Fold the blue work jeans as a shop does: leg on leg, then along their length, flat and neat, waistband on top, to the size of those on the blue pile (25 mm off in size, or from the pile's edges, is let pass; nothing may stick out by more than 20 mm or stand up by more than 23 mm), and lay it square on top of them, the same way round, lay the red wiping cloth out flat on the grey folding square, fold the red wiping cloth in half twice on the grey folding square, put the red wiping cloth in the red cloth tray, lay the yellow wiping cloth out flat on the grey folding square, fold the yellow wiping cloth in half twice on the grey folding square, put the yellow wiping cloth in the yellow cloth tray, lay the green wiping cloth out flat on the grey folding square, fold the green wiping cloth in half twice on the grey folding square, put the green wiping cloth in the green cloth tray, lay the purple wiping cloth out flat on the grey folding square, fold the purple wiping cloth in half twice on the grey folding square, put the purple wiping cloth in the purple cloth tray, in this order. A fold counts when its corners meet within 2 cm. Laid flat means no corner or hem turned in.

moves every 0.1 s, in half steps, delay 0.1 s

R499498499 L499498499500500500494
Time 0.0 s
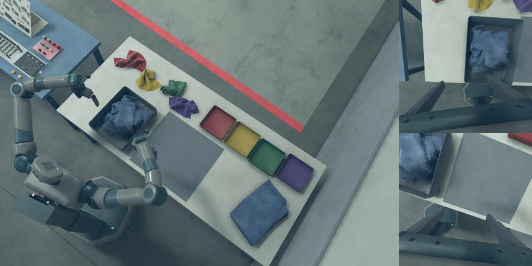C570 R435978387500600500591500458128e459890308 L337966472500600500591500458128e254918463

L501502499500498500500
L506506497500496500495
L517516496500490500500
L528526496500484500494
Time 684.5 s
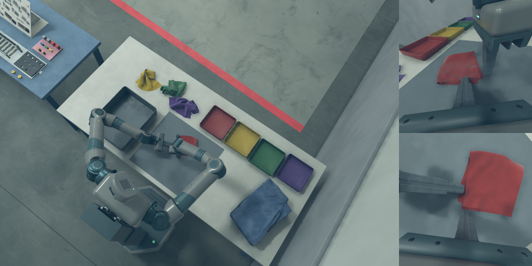C570 R486999400500600495600500494000e543938355 L482999419582557494493500400000e350982450

R495500514
R496500516e489500512
R495500517
R496500516
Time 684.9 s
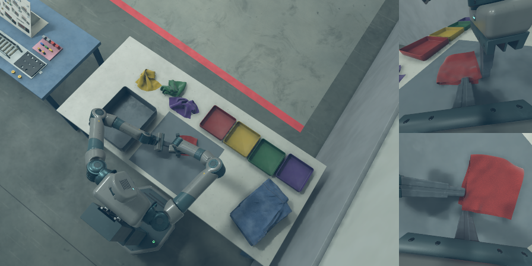C570 R486999402500600495600500494000e542939356 L482999419582557494493500400000e350982450

R496500513
R496500510
R496500510
hold
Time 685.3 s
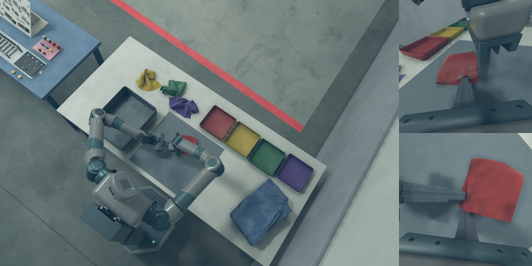C570 R485999405500600495600500494000e540938358 L482999419582557494493500400000e350982450

hold
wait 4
R500498497
R500498494
R501498490
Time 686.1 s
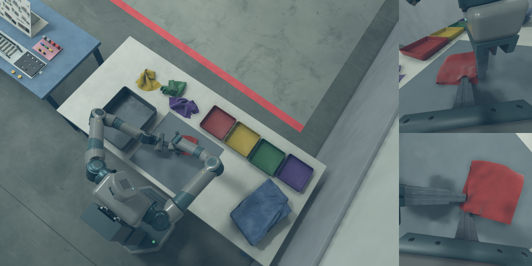C570 R485999406500600495600500494000e540939358 L482999419582557494493500400000e350982450

R499496486
R499494483
R501494482
R503490481
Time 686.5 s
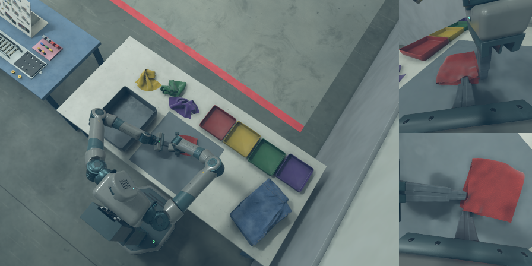C570 R485999404500600495600500494000e540938357 L482999419582557494493500400000e350982450

R508484480
R513474477
R514466475
R516466477
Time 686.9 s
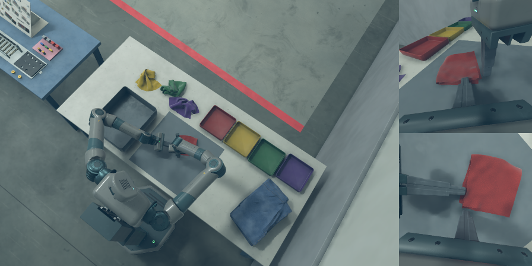C570 R486999401500600496600500494000e542937355 L482999419582557494493500400000e350982450

R512470481
R509480487
hold
hold
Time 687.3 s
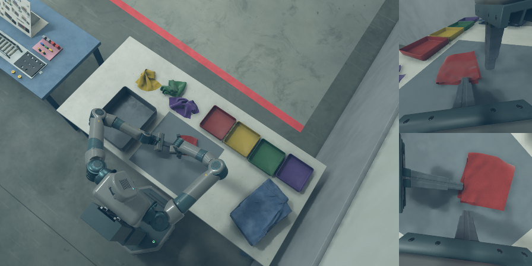C570 R488999399500600496600500494000e545933352 L482999419582557494493500400000e350982450

hold
hold
R500498497
hold
R501498496
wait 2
R500500497
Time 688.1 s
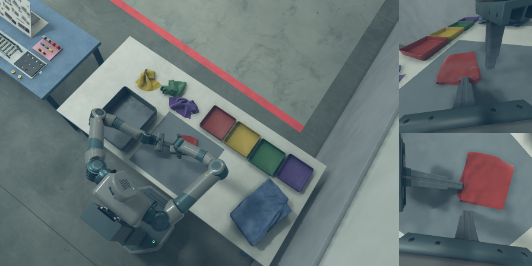C570 R488999398500600495600500494000e545933352 L482999419582557494493500400000e350982450

R499504499
R497508500500500503500
R496514502500500506500
R496516504502500507500
R496520504503500508500
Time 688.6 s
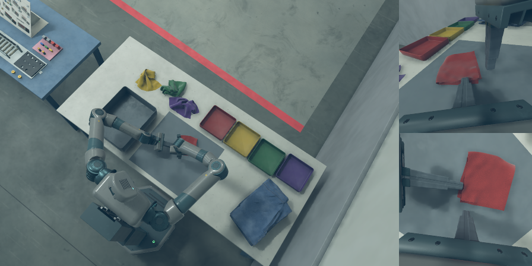C570 R488999399499600495600501494000e545934352 L482999419582557494493500400000e350982450

R495520506
R495520506502500507500
R495516506503500506500
R495512506
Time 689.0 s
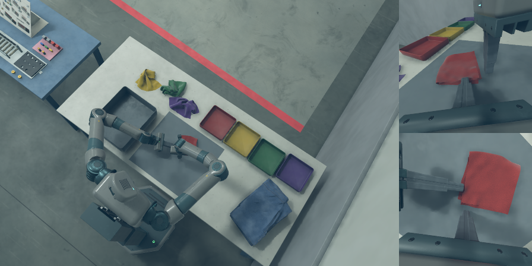C570 R487999400495600496600505494000e546937351 L482999419582557494493500400000e350982450

R496508504
R496506504 L500504494
R496504504e493502507 L500506492
R497502506 L501506487
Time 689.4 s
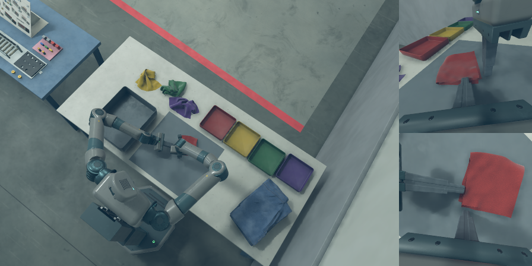C570 R486999401493600497600507494000e546939351 L482999419582557494493500400000e350982450

R499502504 L502504486
R499502504 L504504484
R499502504 L504504484
R499500504 L502504486
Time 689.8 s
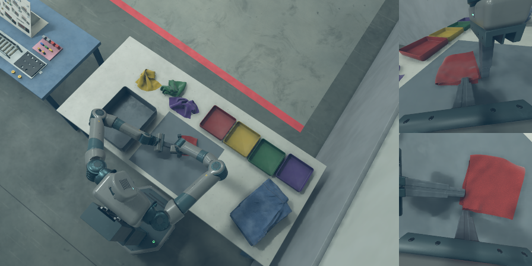C570 R486999402493600497600506494000e545939352 L482999418582557494493500400000e350983450

R497500503 L501504487
L501504490
hold
hold
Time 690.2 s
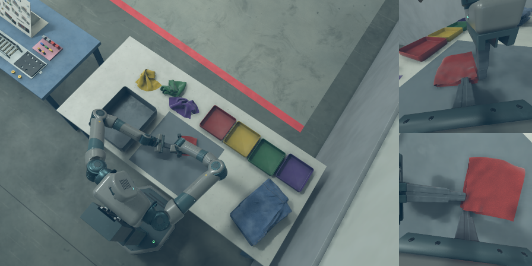C570 R485999403493600497600507494000e545940353 L483999416582557494493500400000e350984449

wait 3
R501498496
R502498491
R504494487
R503492481500500500514
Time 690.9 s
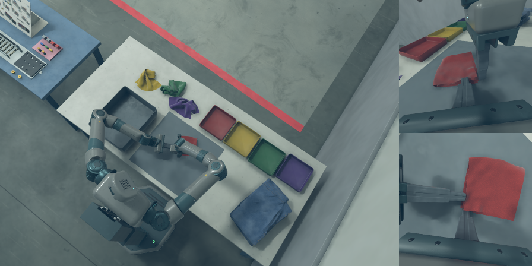C570 R485999402493600497600506494000e545940353 L483999416582557494493500400000e351984449

R505488480500500500506
R506486478500500500496
R509480478501500501500
R509472478501500501510 L498502496
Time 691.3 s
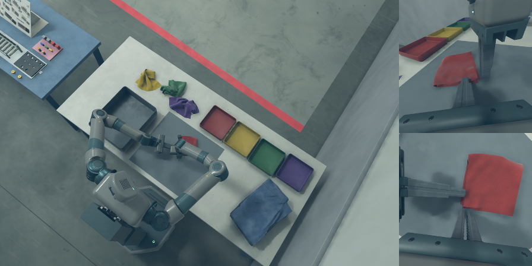C570 R486999400493600498600506494010e547938351 L483999416582557494493500400000e351984449

R512464478503500500500
R512458478506500500507 L496498496
R515458478e517466472 L494496497
R513460480506500500506 L493494496
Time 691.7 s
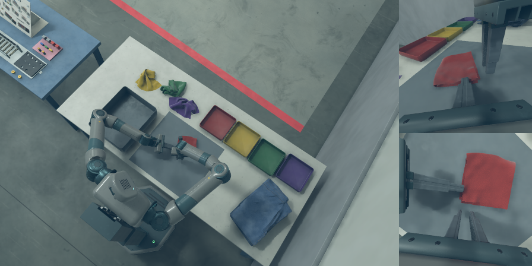C570 R488999397493600500600507494024e549935347 L483999416582557494493500400000e351984449

R511466485 L493492496
R506476487 L491490498
R502484491 L487486499501500501500
L482482499502500504500
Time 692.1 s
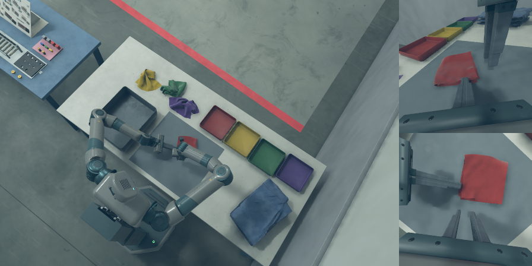C570 R489999394493600502600507494030e552930343 L481999416582557494493500400000e350983450

R500496497 L477478501502500507500
L475476501500500508500
L476478500
L480482498500500506500
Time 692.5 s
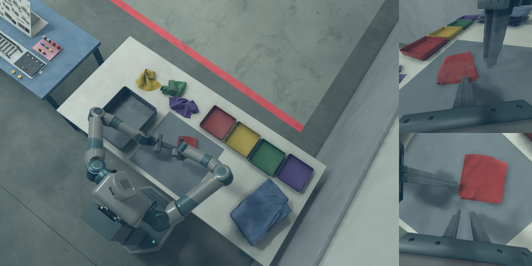C570 R490999394493600502600507494030e552930343 L478999416580560494493500400000e348980451

L487488496
hold
hold
hold
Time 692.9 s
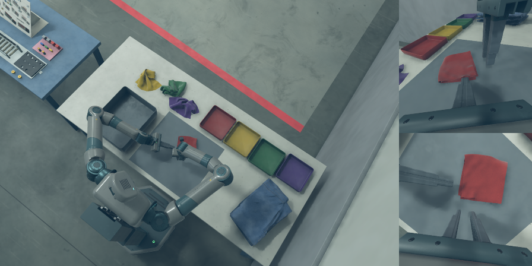C570 R490999394493600501600507494030e552930343 L476999416579561494493500400000e347977451

R503500500501498501497 L496496499500500503500
R509500502501496501494 L494494500502500504500
R517498505503490503500 L490492499502500507500
R526498507504486504497 L487490499501500511500
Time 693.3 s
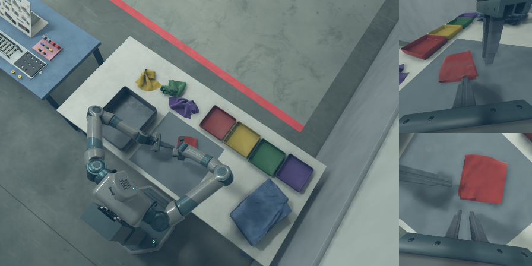C570 R490999395493600502600507496024e552930342 L475999417578562495493500400000e347976452

R533498508506478505500 L482486499501502514500
R539498511507474507497 L479482500501502517500
R547498513508468510500 L473480500502502521500
R552498517509464511496 L470478500503500524500e522430517
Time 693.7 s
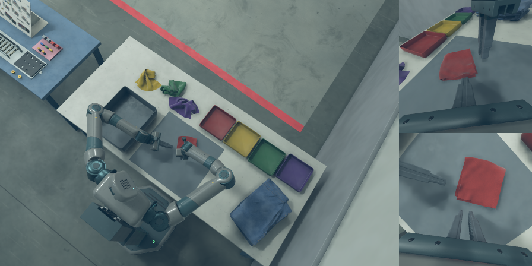C570 R495999396490599504599510507018e555932338 L473999417573568494492500400000e348970453

R555498520509460511500 L466476499503500527500
R556498522510458512497 L463474499503502527500
R558498523512454511500 L462474500503502527500
R558498523513452512500 L462472500501502528500
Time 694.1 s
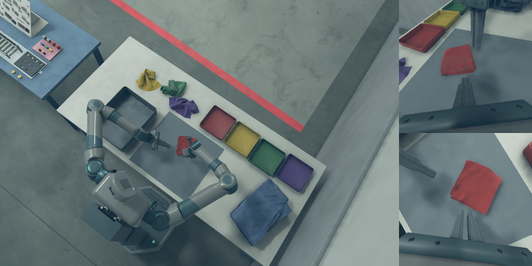C570 R504999400482598505595516529011e559935332 L468999417564577495492501400000e350960456

R553500522513450512500 L465472500503500527500
R552500520512450514497 L465474500501500525500
R547500516512450514500 L467478500503500524500
R543498515512452514494 L470480500502502521500
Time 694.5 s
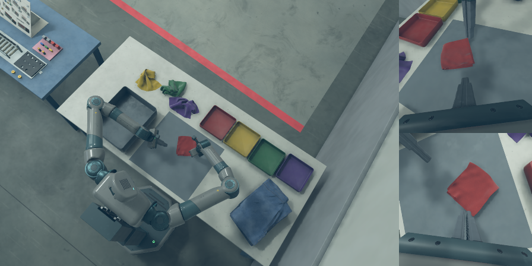C570 R512999403474596505582519553006e562940327 L462999418552585496492501400000e353950457

R536498511513452512500e505530491 L473482500502502518500
R527496509513454512500 L479484500501502514500
R517498505513456512500 L484488499501500511500
R510496504513458512500
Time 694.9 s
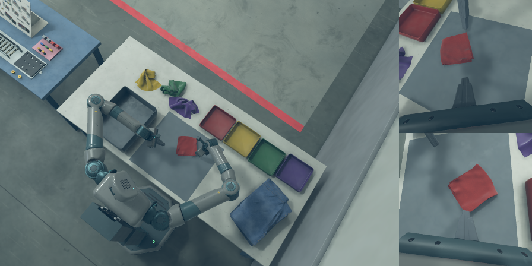C570 R518999405466594504564520574000e564945324 L458999418544590497491501400000e355944457

R501498501516458509500
R497502500517456508500 L497498500
R492504500520454508500
R492506500523454507500e499526501
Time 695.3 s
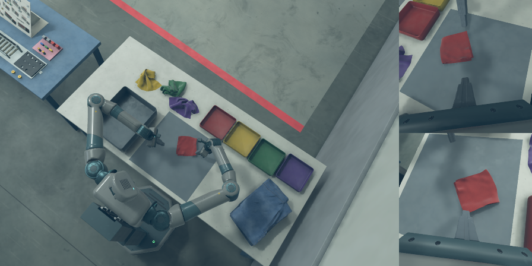C570 R519999406460592503544517588000e564949324 L458999418542591497491501400000e356943457

R492508500523456507500 L499498499
R492510500523458507500
R490512499519460506500
R490514499516466506500
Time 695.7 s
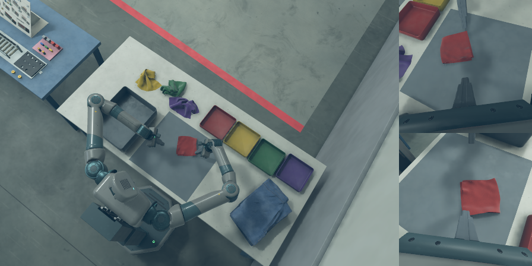C570 R517999406456590504521507597000e564953323 L457999418542591497491501400000e355943457

R492514500512474505500
R494516500509484502500
R499518499504490501500
R501520499
